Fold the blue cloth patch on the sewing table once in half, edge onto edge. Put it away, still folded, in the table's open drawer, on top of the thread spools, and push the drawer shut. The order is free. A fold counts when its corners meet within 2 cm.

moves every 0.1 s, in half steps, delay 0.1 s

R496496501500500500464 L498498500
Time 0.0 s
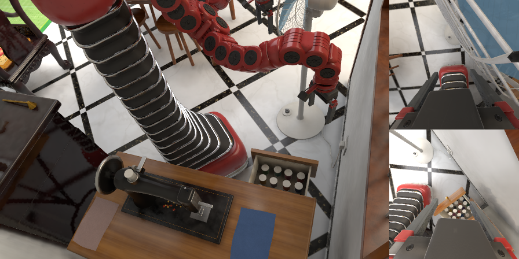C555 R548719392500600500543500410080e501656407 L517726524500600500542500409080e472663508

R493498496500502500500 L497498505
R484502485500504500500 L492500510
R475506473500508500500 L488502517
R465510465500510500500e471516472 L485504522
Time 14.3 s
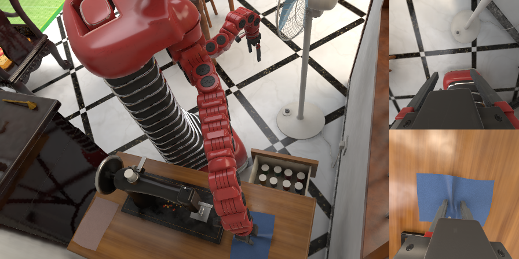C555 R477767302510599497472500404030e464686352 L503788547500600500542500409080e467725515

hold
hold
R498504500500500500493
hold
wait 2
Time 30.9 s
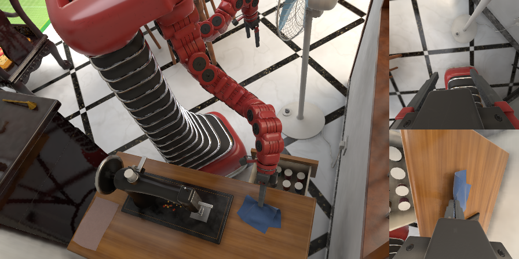C555 R488761330476579443469438428002e487718414 L503762547500600500542500409080e467699515

R500502508495502503500
hold
hold
hold
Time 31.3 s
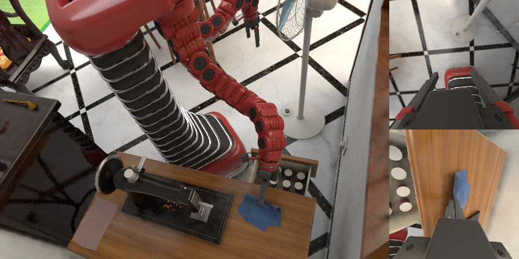C555 R488762331474576441469435430002e487719416 L503762547500600500542500409080e467699515

R501498506
R502498510498500500500
R506500515496502501500
R506500517494502501500
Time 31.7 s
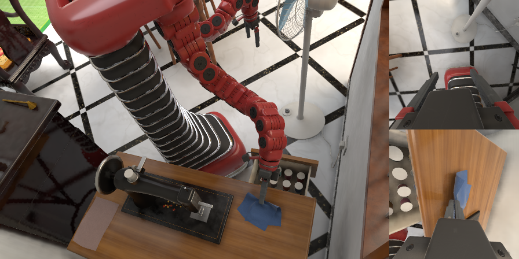C555 R489762332473576441469435431002e487720417 L503762547500600500542500409080e467699515

R507500519494502501500
R509498520495502503500
R510498524493504504500
R513498526491504504500
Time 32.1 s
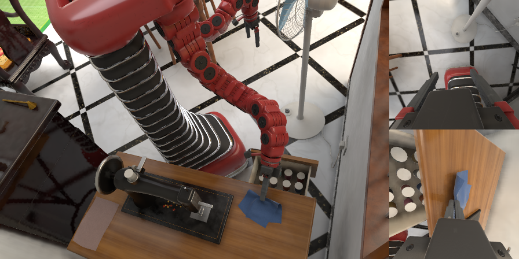C555 R490763335472574439469433433002e488721420 L503762547500600500542500409080e467699515

R515500527491504504500
R515500527491504504500
R513500528493504504500
R511500528493504504500
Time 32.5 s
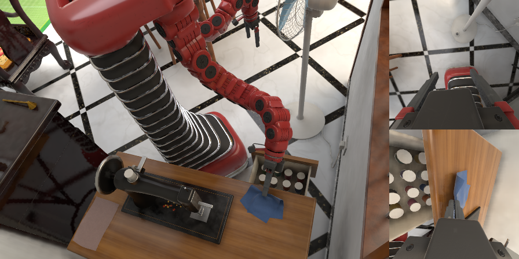C555 R493763340468570436469428437002e489723426 L503762547500600500542500409080e467699515

R509500529493504504500
R509500527493504504500
R508500525
R507500521495502503500
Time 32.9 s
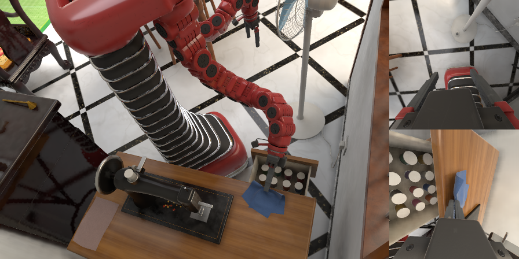C555 R495763344466566434470425441002e490724430 L503762547500600500542500409080e467699515

R507500519
R506500515496502501500
hold
R499498506498502500500
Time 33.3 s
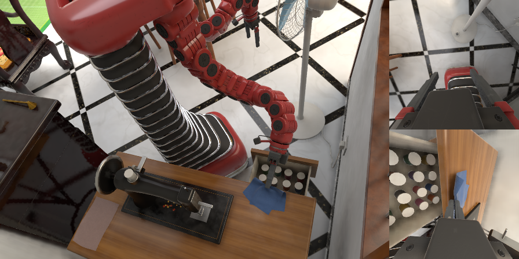C555 R496764347465565432470424443002e491725432 L503762547500600500542500409080e467699515

hold
hold
hold
R498496500500500500522
hold
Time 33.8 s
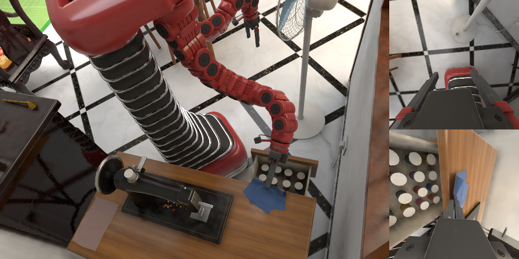C555 R496764347464564432470423443002e491725432 L503762547500600500542500409080e467699515

hold
R498498500
hold
hold
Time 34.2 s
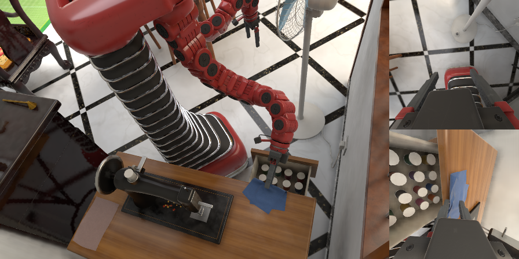C555 R496764347464564432470423443024e491725432 L503762547500600500542500409080e467699515

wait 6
R499494504
R500488510501500498500
R501484514503500497500e512488514
R502480518503502497500e514486513
R502480516505504497500
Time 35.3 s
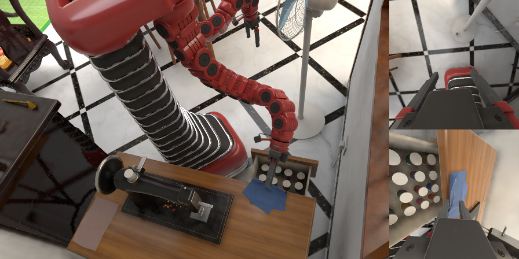C555 R497762348465565433469424442024e492723434 L503762547500600500542500409080e467699515

R501478512505506497500
R501478506507512494500
R500478500508518492500
R497476497510524491500
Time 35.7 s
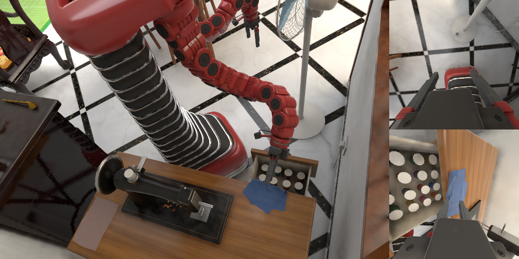C555 R497759350463568437465427441024e495720433 L503762547500600500542500409080e467699515

R495474495512526489500
R494474491514528488500
R493476489516530488500e531450443
R492476485516532488500e532444437
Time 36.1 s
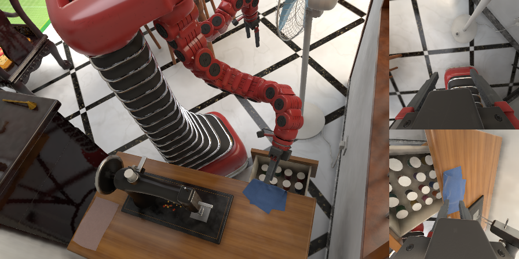C555 R497756349460573445455432443024e498716427 L503762547500600500542500409080e467699515

R492476483515532486500e527438434
R492480483515532486500e518438432
R491482482515534484500e509438426
R491488482514534482500e497442422 Le500496502
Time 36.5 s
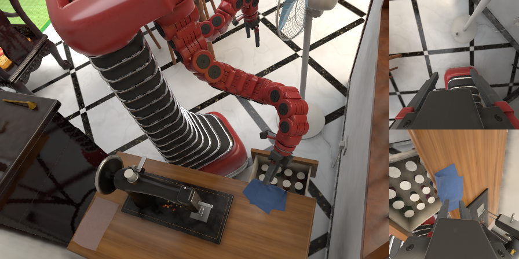C555 R496753347456581461439441447024e503705414 L503762547500600500542500409080e467699515

R491490480512536481500e487448423 Le502496501
R489496480509536479500e480454427
R489496480509536477500e472458429 L498498500
R490496476506536476500e466462430
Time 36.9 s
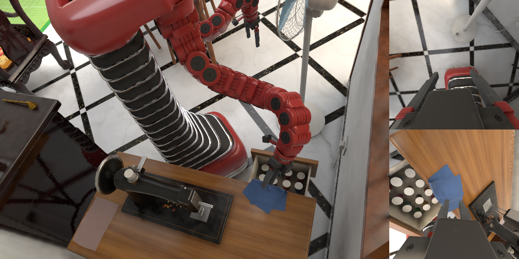C555 R495752343458587475424451458024e501697402 L503762547500600500543500409080e467699515

R487496474506538476500e458462428
R487498474506538476500e453464427
R486500475507536478500e452470429
R487498474507536478500e453476433
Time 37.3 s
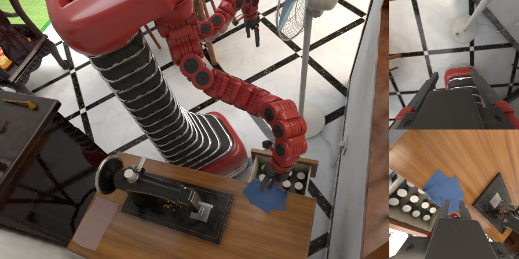C555 R493752339465593486411462474024e494691391 L503762547500600500542500409080e467699515

R487500474505536478500e454480437
R487502479507534478500
R486502477505534480500
R490500478505532480500
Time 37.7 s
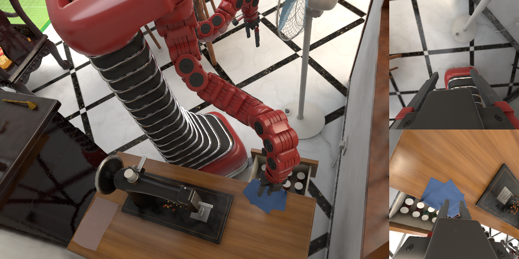C555 R492753335474596495404474491024e487688381 L503762547500600500542500409080e467699515

R491500480503532481500e450482455
R493504481502530481500
R491506482500528482500
R492510483498526482500
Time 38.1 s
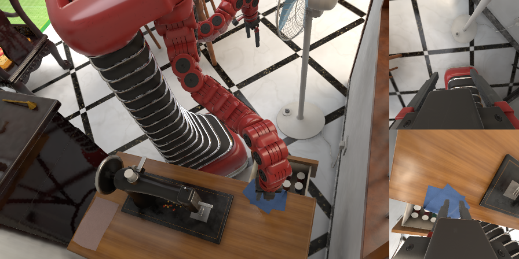C555 R490753332483599501402483508024e480686374 L503762547500600500542500409080e467699515

R492514485496524484500
R492516485496524484500
R492518485497522486500
R495516487497520486500
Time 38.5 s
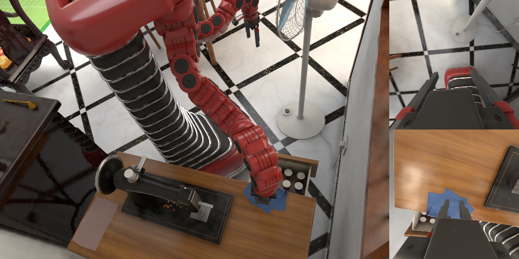C555 R490756329492600501403492522024e475689373 L503762547500600500542500409080e467699515

R495516489497518488500
R494514493498514490500
R492512494498512492500
hold
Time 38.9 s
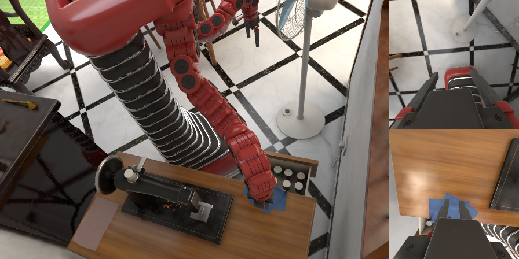C555 R489759327498600501405498531024e472692373 L503762547500600500542500409080e467699515

hold
R498498500500502498500
hold
hold
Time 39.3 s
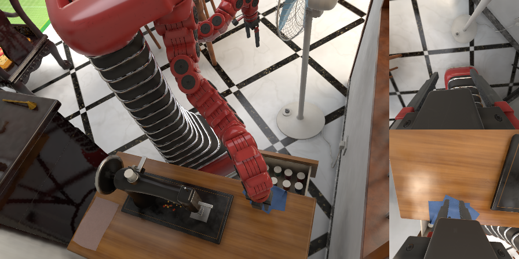C555 R489760327500600500406500534024e472692373 L503762547500600500542500409080e467699515

R500500500500500500497
R500502500
R502504500
R503506497
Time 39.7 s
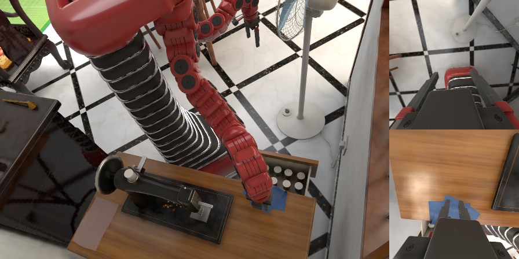C555 R489760327500600500406500534021e472692372 L503762547500600500542500409080e467699515

R505508497
R503510497
R504512499
R504514501
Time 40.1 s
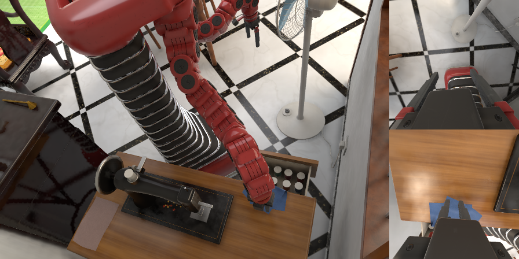C555 R490762326500600500406500534021e472692371 L503762547500600500542500409080e467699515

R502516501
R500516502
R498514500
R498512499
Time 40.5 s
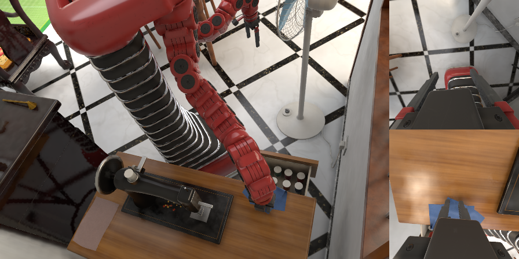C555 R491765326500600501406500534021e471693371 L503762547500600500542500409080e467699515

R498510499
R498510499
R498508500
R498506500
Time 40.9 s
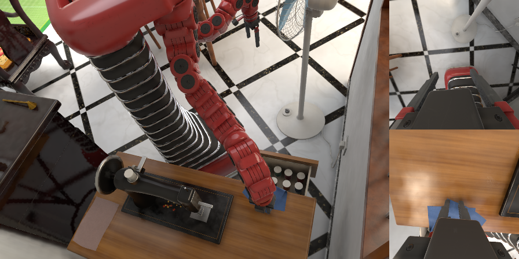C555 R491767326500600500406500534021e471694371 L503762547500600500542500409080e467699515

hold
hold
R498506500500500500492
hold
